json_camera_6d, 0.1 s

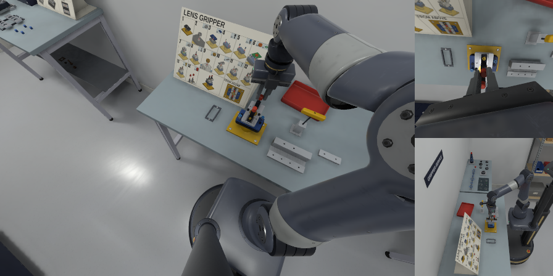R 189 -148 536, 0 43 90, 99 15 -8, 15. Base. Head 30 64. Camera 611, 0 -44 -90
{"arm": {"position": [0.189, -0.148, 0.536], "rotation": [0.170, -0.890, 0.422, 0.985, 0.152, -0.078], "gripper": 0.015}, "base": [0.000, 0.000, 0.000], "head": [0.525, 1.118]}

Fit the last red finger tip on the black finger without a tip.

{"arm": {"position": [0.189, -0.146, 0.538], "rotation": [0.170, -0.891, 0.421, 0.985, 0.152, -0.077], "gripper": 0.000}, "base": [0.000, 0.000, 0.000], "head": [0.523, 1.117]}
